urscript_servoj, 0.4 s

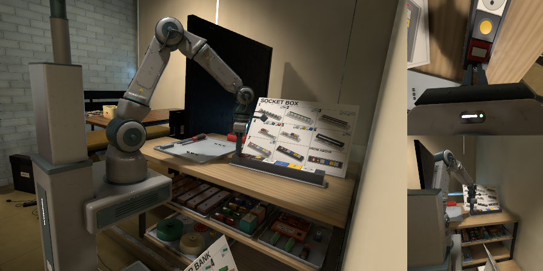R joints 10 19 -28 114 12 50 18, 422 -240 58, -1 1 -100, -89 -46 0, 10. Torso joints 463. Base. Camera -367 -729 323, 74 64 -22, 66 -75 5
servoj([0.1715, 0.3330, -0.4928, 1.9935, 0.2058, 0.8710, 0.3184])
rq_move(233)
set_torso([0.463])
set_base([0.000, 0.000, 0.0000])

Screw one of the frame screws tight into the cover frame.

rq_move(244)
